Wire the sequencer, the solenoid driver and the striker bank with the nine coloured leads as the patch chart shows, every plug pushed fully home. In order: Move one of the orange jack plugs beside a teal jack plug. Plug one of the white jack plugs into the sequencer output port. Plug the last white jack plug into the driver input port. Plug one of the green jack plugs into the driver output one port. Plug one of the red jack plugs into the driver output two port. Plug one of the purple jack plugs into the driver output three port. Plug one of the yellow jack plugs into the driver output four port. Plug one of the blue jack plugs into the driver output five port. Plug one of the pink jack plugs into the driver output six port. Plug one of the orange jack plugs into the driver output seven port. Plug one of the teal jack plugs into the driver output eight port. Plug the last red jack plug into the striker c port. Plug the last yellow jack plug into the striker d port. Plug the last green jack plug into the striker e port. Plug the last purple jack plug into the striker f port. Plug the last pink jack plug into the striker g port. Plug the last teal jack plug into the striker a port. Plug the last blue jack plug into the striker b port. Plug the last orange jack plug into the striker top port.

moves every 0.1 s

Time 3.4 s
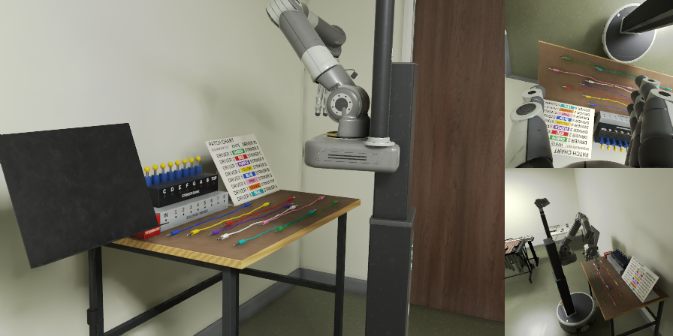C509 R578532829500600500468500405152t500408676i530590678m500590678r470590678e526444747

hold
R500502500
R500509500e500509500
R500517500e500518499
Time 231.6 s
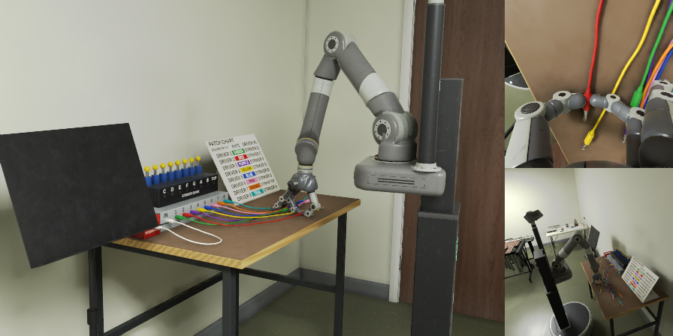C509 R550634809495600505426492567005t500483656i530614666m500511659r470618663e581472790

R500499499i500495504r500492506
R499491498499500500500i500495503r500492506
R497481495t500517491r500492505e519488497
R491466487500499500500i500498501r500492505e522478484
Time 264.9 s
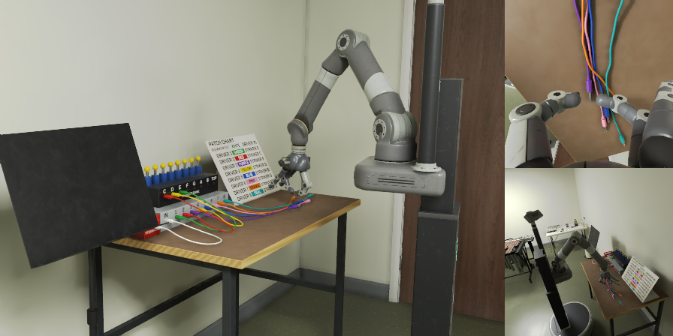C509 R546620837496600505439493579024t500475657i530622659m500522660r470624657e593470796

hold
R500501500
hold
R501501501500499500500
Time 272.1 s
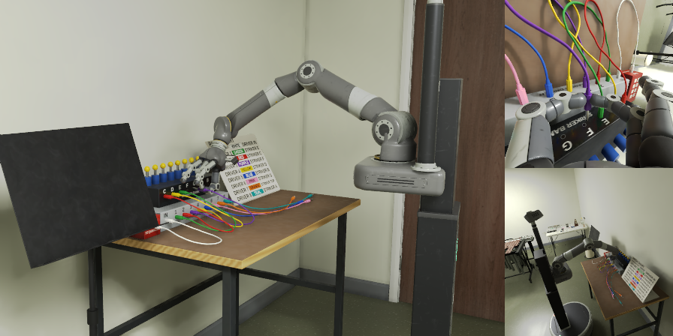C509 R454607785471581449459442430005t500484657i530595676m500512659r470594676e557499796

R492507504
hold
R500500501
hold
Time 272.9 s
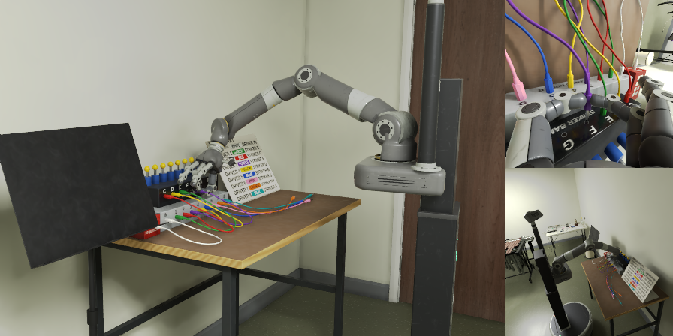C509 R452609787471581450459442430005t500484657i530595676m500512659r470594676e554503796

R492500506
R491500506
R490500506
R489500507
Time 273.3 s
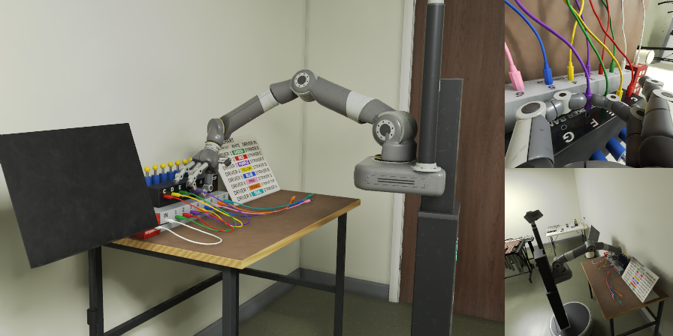C509 R447609789471581450459442430005t500484657i530595676m500512659r470594676e552507796

R489500507
R489499507
R489499508
R489499508
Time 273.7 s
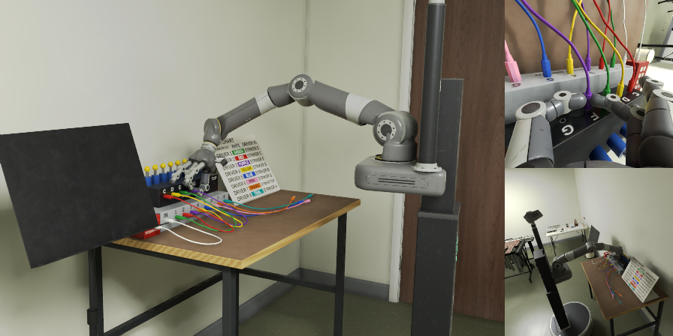C509 R444609791471581450459442430005t500484657i530595676m500512659r470594676e549512795

R491499507
R494499505
Rm500474482
hold
hold
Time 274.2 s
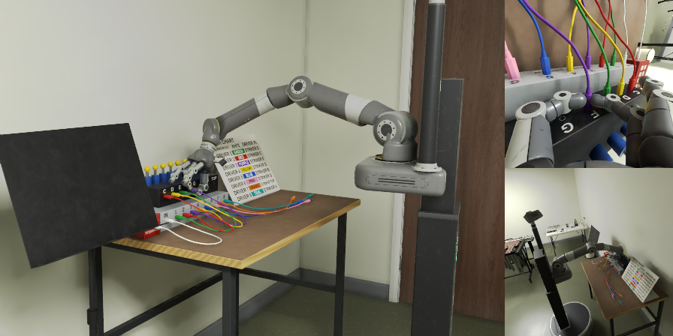C509 R443609791471581450459442430005t500484657i530595676m500512659r470594676e548514795

R499499502t500509495m500484491
R502498500t500501500m500498500
Rt500499500m500501500
R501499500t500497499m500502499
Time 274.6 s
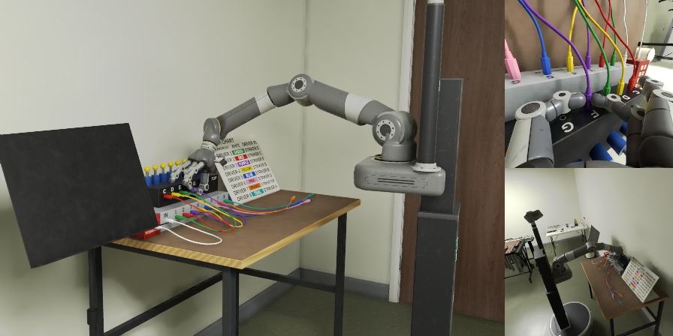C509 R444608791470581450459442430008t500482658i530595676m500513661r470594676e549512795

Rt500496499m500503499
R501498500t500493500i500507497m500507499r500507497
R504492504i500518490m500508500r500515492
R509484507t500496501i500520488r500521488
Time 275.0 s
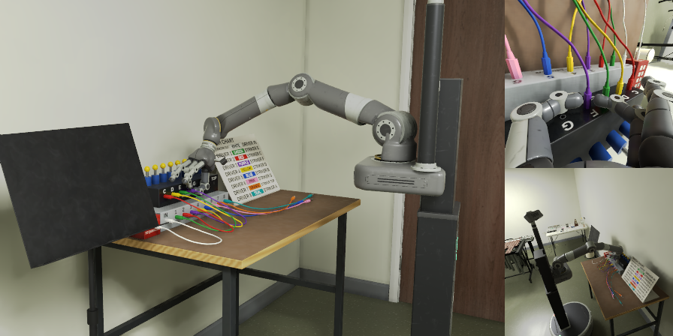C509 R444607792470581450459442430019t500477657i530602673m500519659r470600673e550511795

R523476506499502500500i500518488r500519488
R535470504499506501500i500513490r500516489
R541467503500511501500i500509493
R542470502500515501500i500506495r500506495
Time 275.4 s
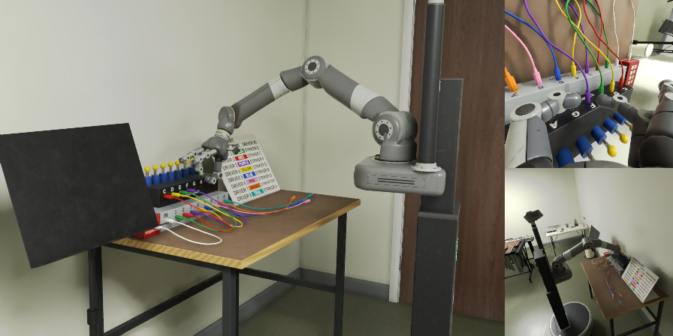C509 R455597794466581452455441433024t500475658i530620661m500522660r470621660e564492797

R543471501499518501500
R547470502499520501500
R550469503499521501500i500501499
R551470504499522501500
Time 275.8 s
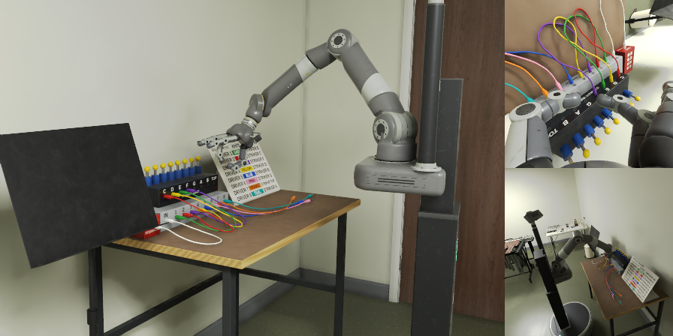C509 R478581796450579466437439452024t500475658i530624657m500522660r470624657e587468790

R552472506499522501500e546459459
R553474508500521501500
R552477511500522501500
R552480514500523500500
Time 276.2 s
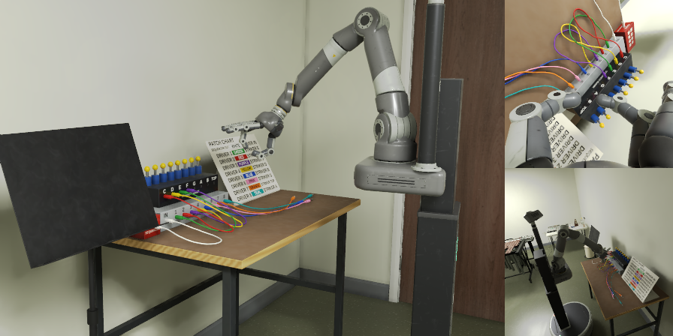C509 R501570800439578486426437476024t500475658i530624657m500522660r470624657e607452770

R552483517500523498500
R551487521501524494500
R547493524500524490500
R541498526499522488500
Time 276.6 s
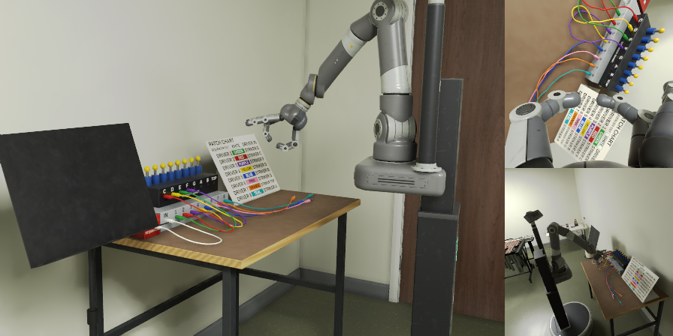C509 R524564810444582509418443506024t500475658i530624657m500522660r470624657e614446746

R537503528498520488500
R534508530497520488500
R531512531496520488500
R529517535495519487500
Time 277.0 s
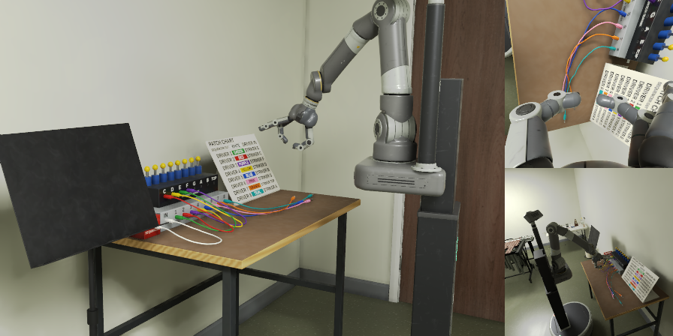C509 R540567822463591519416458534024t500475658i530624657m500522660r470624657e614446747

R529524539493517486500
R527531542492514487500
R524536543492508487500
R521540542492502488500
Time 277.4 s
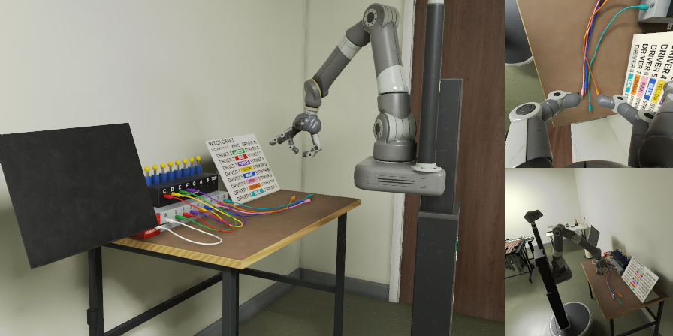C509 R552580840484598513419479555024t500475658i530624657m500522660r470624657e610451769

R518543541494500491500
R516546539496500494500
R514548536498500497500
R511549532499499498500
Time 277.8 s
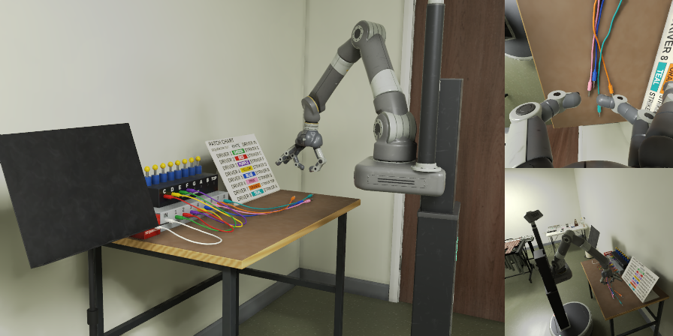C509 R559600856493600505418492557024t500475658i530624657m500522660r470624657e605464793

R508549528500499499500
R505544520
R502533511
R501519505501500500500
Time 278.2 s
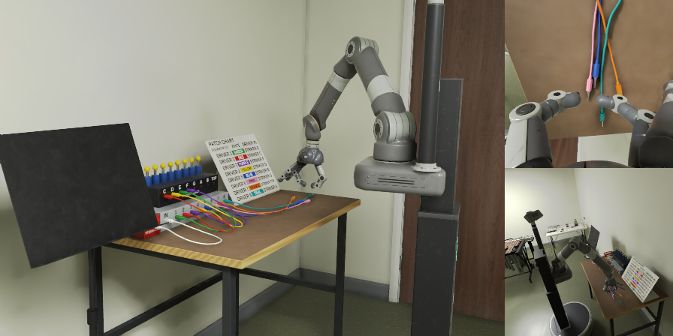C509 R562618865494600504418493556024t500475658i530624657m500522660r470624657e603476806

R500508502
hold
hold
hold
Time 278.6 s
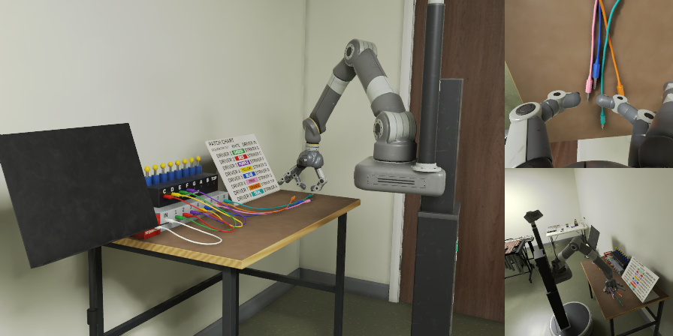C509 R562620866494600504418493556024t500475658i530624657m500522660r470624657e602478807

R504503504
R507508509500502500500
R509513512500504500500
R507516510500505500500
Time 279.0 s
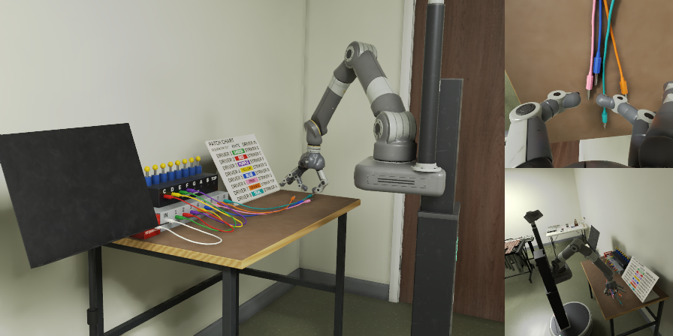C509 R565623869494600504419493559024t500475658i530624657m500522660r470624657e603480810

R505518506500504500500
R503518504
R501516501
R501511499
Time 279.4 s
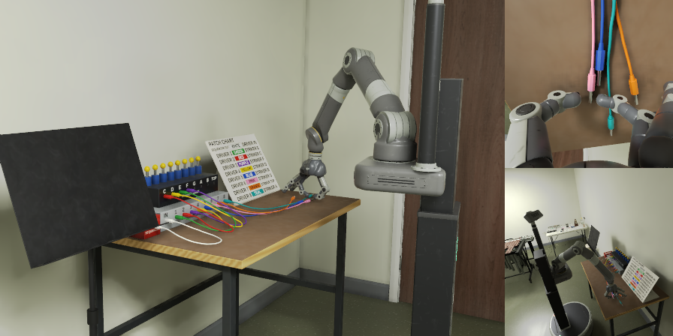C509 R566631871494600504422493562024t500475658i530624657m500522660r470624657e602486814

R504505497
R508501493
R510500492
R510499492
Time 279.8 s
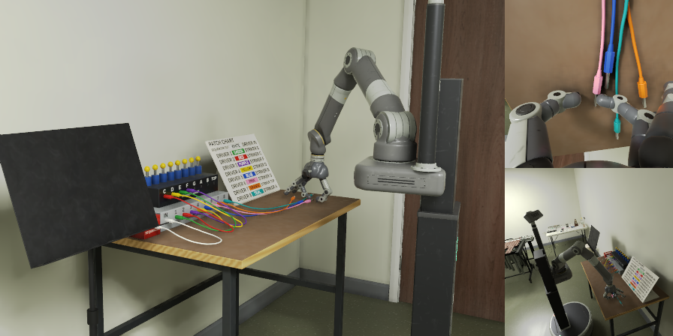C509 R569632868494600505422493562024t500475658i530624657m500522660r470624657e603485813

R510500492
R510500492
R510500492
R510500492
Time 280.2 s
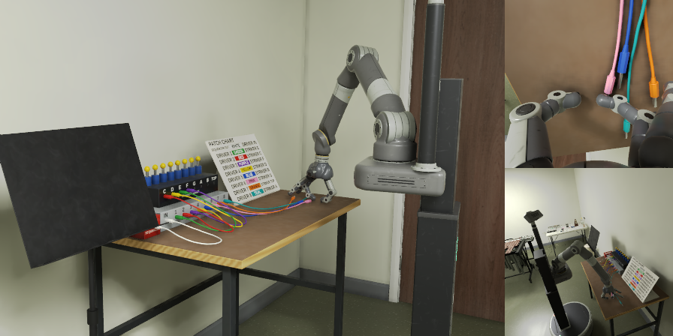C509 R574632865494600505422493562024t500475658i530624657m500522660r470624657e605483812

R510500492
R508498492500501500500
R500489493500504500500
R492480493500508500500
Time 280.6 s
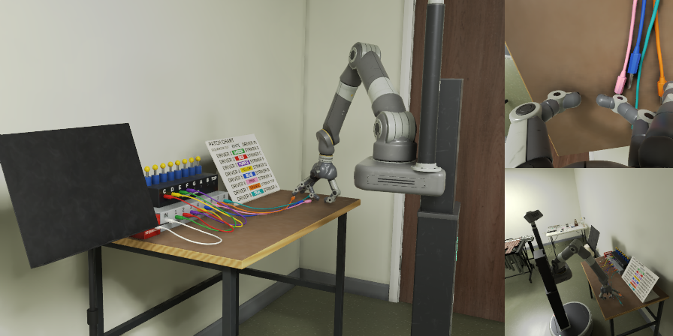C509 R576630862494600505423492564024t500475658i530624657m500522660r470624657e607479810

R487479490499508500500
R487484488499506500500
R492492492
hold
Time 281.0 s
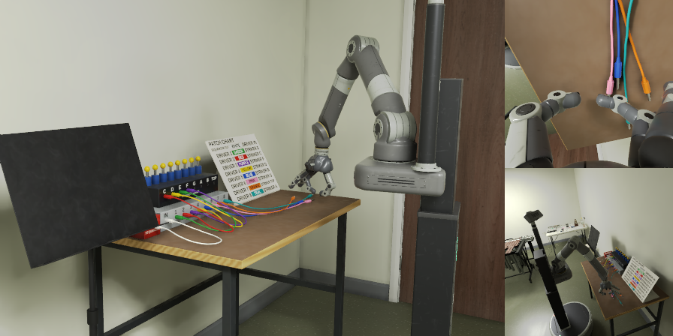C509 R571624857494600505429492570024t500475658i530624657m500522660r470624657e603474804

R500500500
R500500500500500500500
hold
R499500501
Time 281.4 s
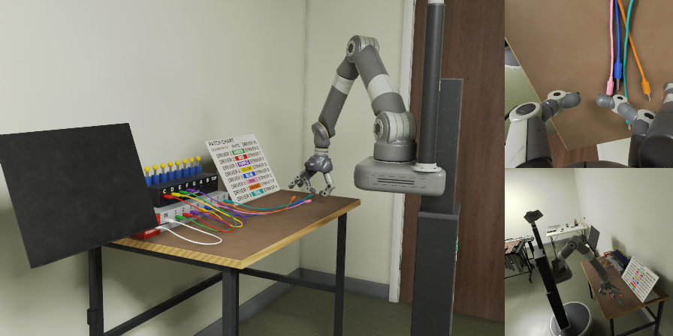C509 R571624857495600505429493570024t500475658i530624657m500522660r470624657e603474804

R497501508
R493503514500499500500
R491506518500497500500
R490508519500496500500
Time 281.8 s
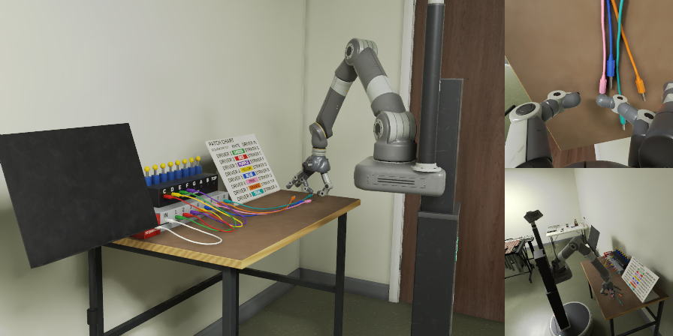C509 R569625863494600505428493569024t500475658i530624657m500522660r470624657e602477807

R491512517500496500500
R493515513501497500500
R497515507
R500512501
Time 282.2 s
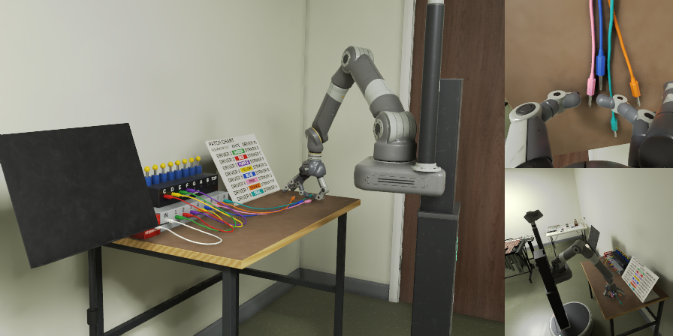C509 R566631868495600505425493566024t500475658i530624657m500522660r470624657e600484812

R504506496500500500500
R508501492
R511499490
R511500490
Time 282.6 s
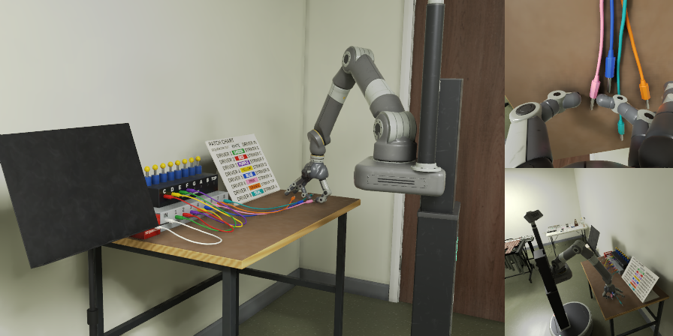C509 R569632866495600505425493566024t500475658i530624657m500522660r470624657e601483812

R511500491
R510500491
R510499491
R509498491
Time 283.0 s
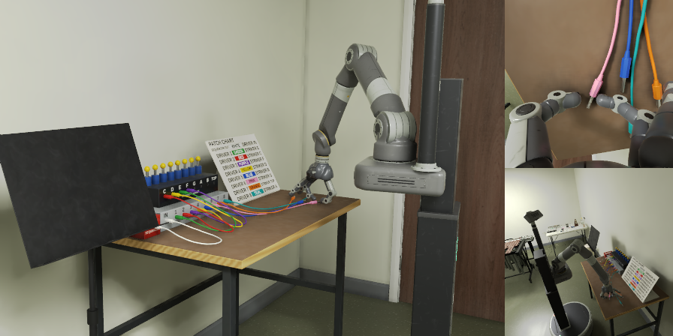C509 R574632861495600505425493566024t500475658i530624657m500522660r470624657e604481811

R502489494500504500500
R494480495500508500500
R489479493500508500500
R490484492500506500500
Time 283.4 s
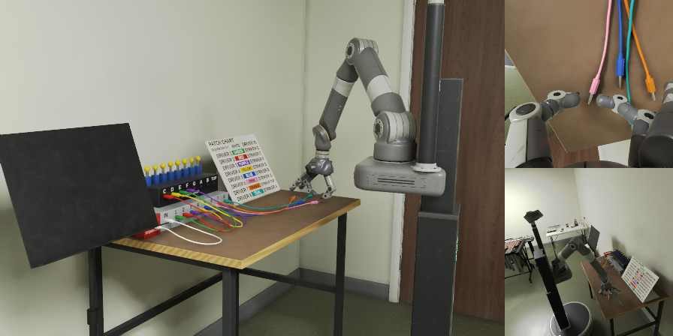C509 R572626859495600506431492572024t500475658i530624657m500522660r470624657e603476805

R494492495
R498498498499501500500
R500500500
hold
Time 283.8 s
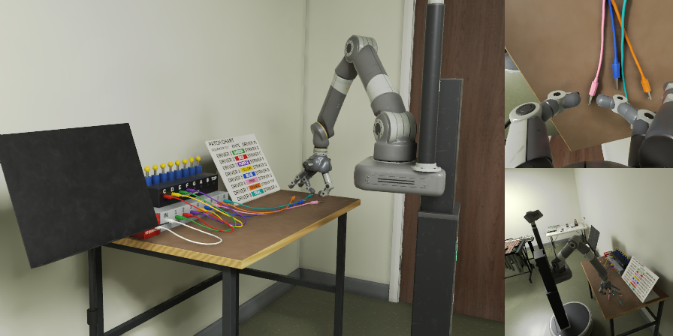C509 R571624857495600505433493574024t500475658i530624657m500522660r470624657e602474804

R499501500500501500500
R497506502500506500500
R495512504500510500500
R494516504500510500500
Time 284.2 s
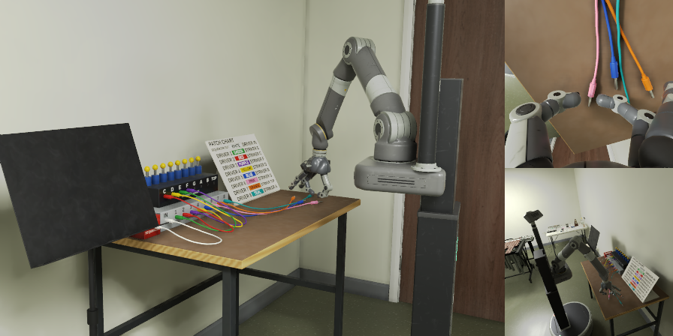C509 R569626858495600505440493579024t500475658i530624657m500522660r470624657e599476805

R495517503500509500500
R497515502500505500500
R499511501501502500500t500504500m500496500
R500509500t500505500
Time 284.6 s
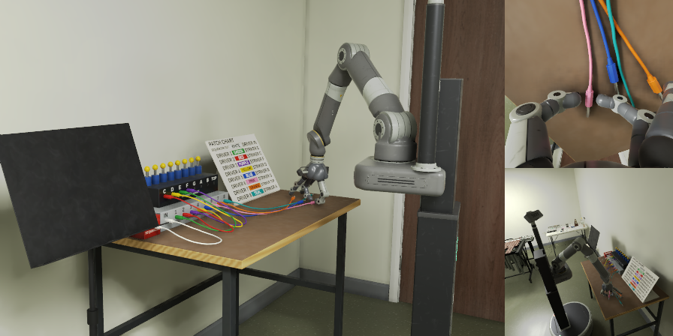C509 R568633859496600506447493584023t500475658i530624657m500522660r470624657e595481808

R500506499t500505500m500496500
R500503500500500500500t500504500m500496500
R500502500m500496500
Rt500503500m500496500
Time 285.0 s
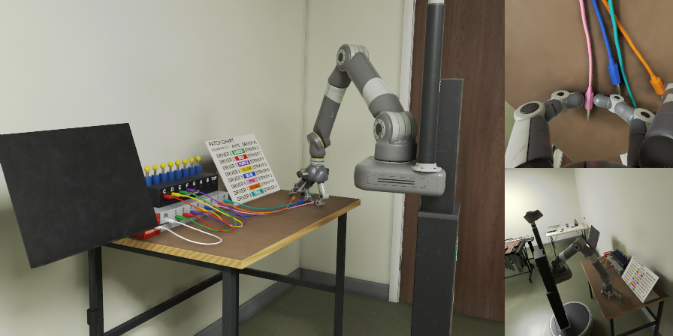C509 R568634859496600506447493585013t500481657i530624657m500517660r470624657e595482808

Rm500496501
Rt500503501m500496501
R499500500t500501499i500500501m500496498
R498492498t500507496i500496504m500486491r500494505
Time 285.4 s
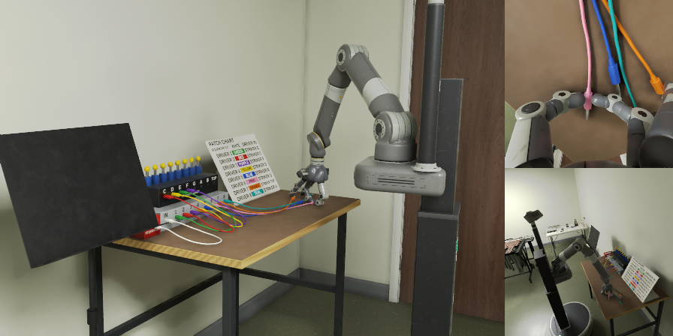C509 R568634859496600506447493585009t500482658i530625657m500514661r470624657e595482808

R495481496t500513491i500493506m500477483r500493506
R489464489500498500500t500515490i500493506m500475483r500492506
R483453481501496500500t500517490i500492506m500475484r500492506
R480449477502491501500t500516491i500492506r500492506
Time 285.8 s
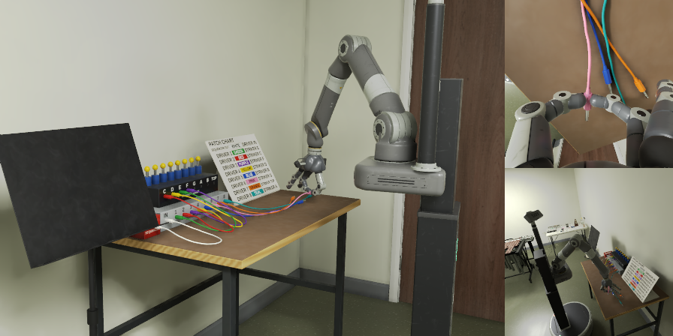C509 R563620855495600507445492583005t500484656i530617663m500512658r470616664e596472799

R479449475502486501500i500492506r500492505
R478451474503483502500i500492505r500492505
R477453473503480503500i500492505r500492505
R475454472503479504500i500492505r500492505
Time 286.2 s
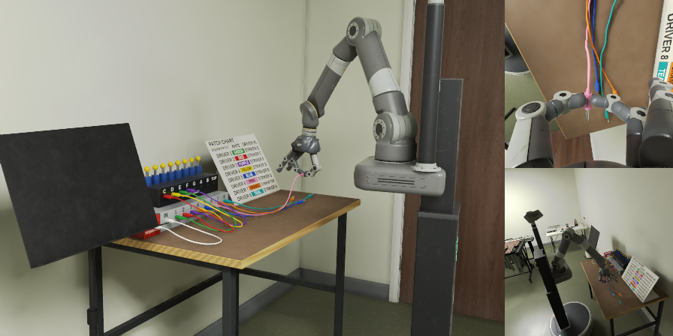C509 R553598843490599510426485566005t500484656i530607670m500512659r470606670e601458782

R472456472503479505500i500492505r500492505
R469459471503478505500i500494503r500493504
R466462470502477505500
R463467469502477506500
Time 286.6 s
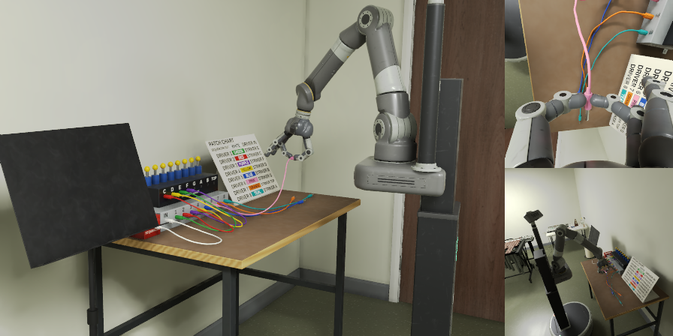C509 R540580830479597511410477537005t500484656i530599675m500512659r470598675e607451767

R460473470501476507500i500497501
R457479470500476507500
R455486472500476507500i500496501
R453494473500476507500e496506519
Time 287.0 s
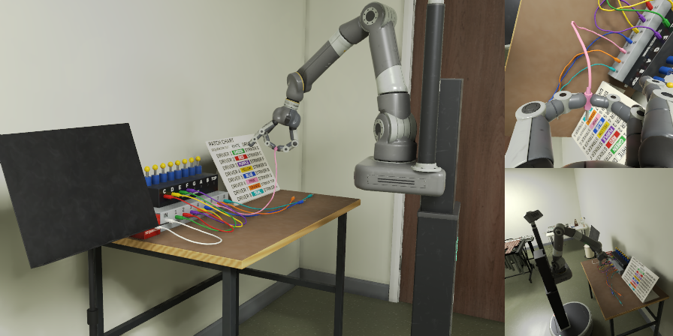C509 R521570817467594503406467502005t500484656i530596676m500512659r470597676e608450764

R452501474499476507500
R452509477498475507500
R450516478497475508500
R450522481496476507500
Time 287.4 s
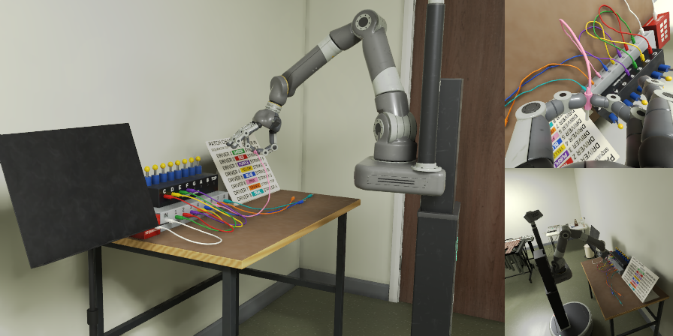C509 R500574805460591487415458469005t500484656i530594676m500512659r470597676e602456779

R452527483496476507500
R453533485496476507500e463541541
R455536487495476506500e453542528
R457539489495476506500e448546520
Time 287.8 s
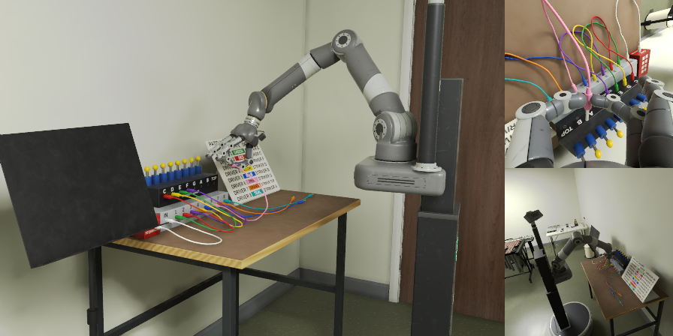C509 R480587798462586466435449443005t500484656i530594676m500512659r470597676e585474796

R459541492496477505500e447550514
R461540495496481504500e452554511
R465538497497486503500
R475528501499492502500
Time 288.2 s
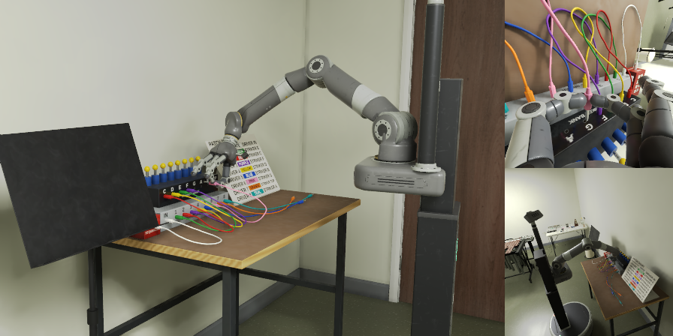C509 R463604795470581450457442431005t500484656i530594676m500512659r470597676e564497802

R485515504
R494505503
R498501500
hold
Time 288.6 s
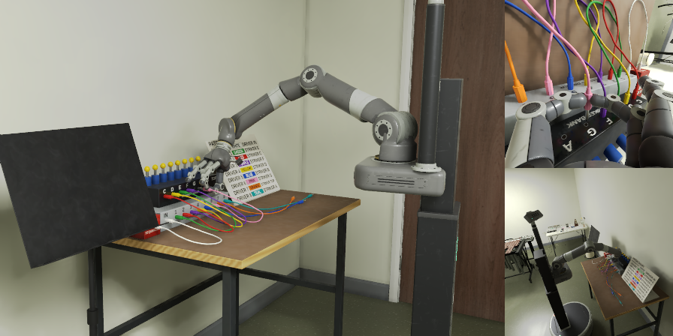C509 R459608796471581450459442430005t500484656i530594676m500512659r470597676e560503802

hold
R497501502
R494501504
R492501505
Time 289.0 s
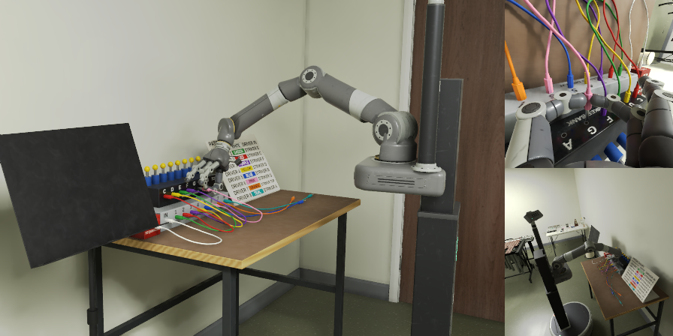C509 R457609797470581450459442430005t500484656i530594676m500512659r470597676e559505802

R491500505
R491500506
R490500506
R490500507
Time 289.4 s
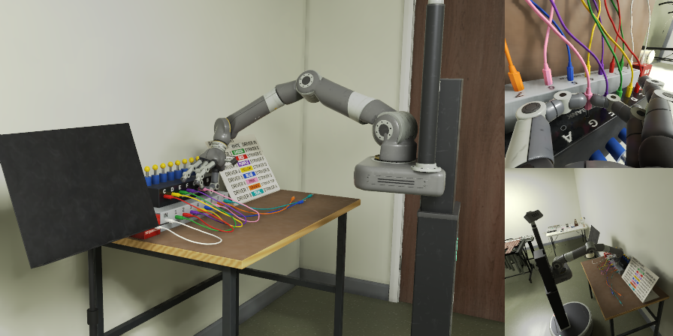C509 R453609799471581450459442430005t500484657i530594676m500512659r470597676e556509801

R489500507
R489500507
R489499508
R489499508
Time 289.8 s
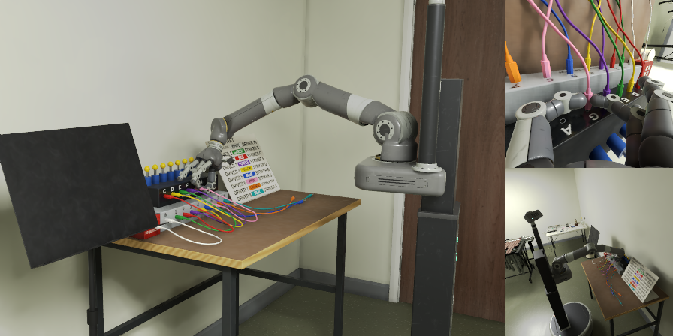C509 R450609801470581450459442430005t500484657i530594676m500512659r470597676e553513801

R491500506
hold
hold
hold
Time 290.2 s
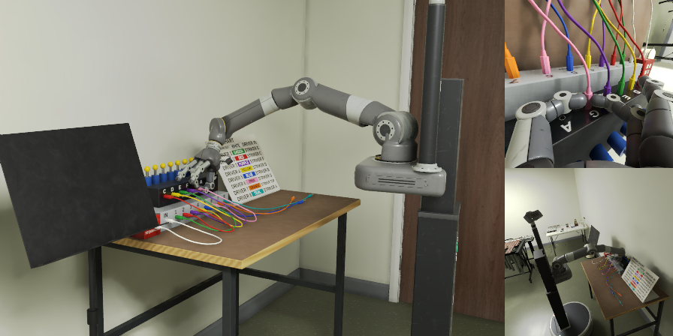C509 R449609801471581450459442430005t500484657i530594676m500512659r470597676e553515800

R498499502t500508496m500486493
R502499500t500499500m500499500
R502499499t500499500m500501500
R501499500t500497499m500502499
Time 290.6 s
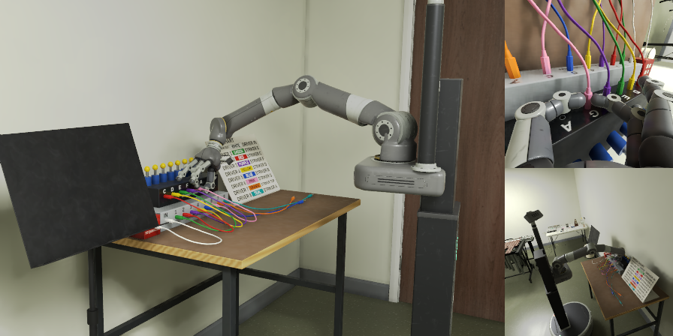C509 R449608801470581450459442430008t500482657i530594676m500513660r470597676e554513801

Rt500497499m500503499
R501498500t500492501i500509496m500508500r500508496
R504492504t500494501i500519490r500516491
R509485510t500496501r500520487
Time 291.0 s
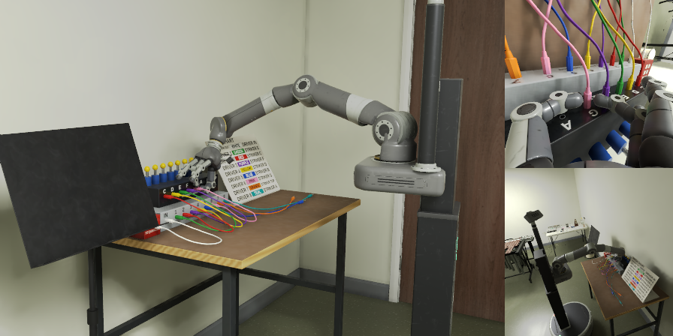C509 R450607802470581450459442430020t500477657i530602672m500520660r470605672e554512801

R522478518500499499500i500516489r500516488
R533474525501499498500i500513490r500510492
R540475532505500496500i500511492m500501500r500508493
R542479535509500494500r500508493
